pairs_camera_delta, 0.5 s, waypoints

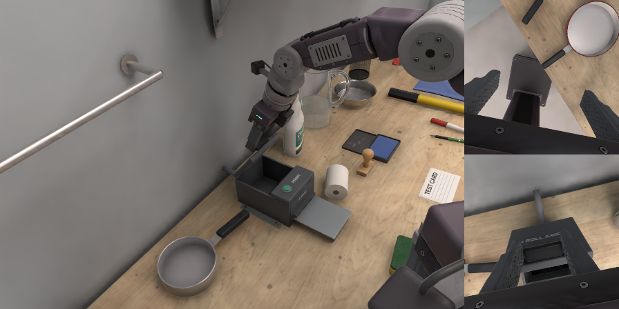R 65 -39 886, -22 55 80, 63 -55 55, 50. L 167 172 267, 11 76 64, -11 -63 77, 110. Camera 740, -11 -76 -64

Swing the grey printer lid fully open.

R: position x=-19 y=-12 z=+8 rotation rx=+2.0 ry=-2.1 rz=+2.0 grip=-3 | L: position x=-1 y=+0 z=+1
